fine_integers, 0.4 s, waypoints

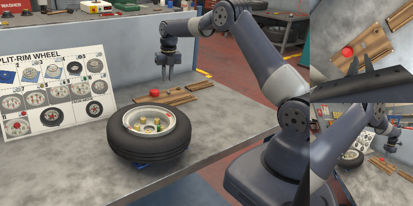R 683 -5 99, -1 0 -100, -37 -93 0, 19. Base. Camera -202 661 573, 73 -49 -48, -55 -83 2
68326,-494,9930,-30846,5851,119,1932,0,0,0

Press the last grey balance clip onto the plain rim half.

69433,-2404,5770,-30820,6170,-47,1932,-1,-2,0
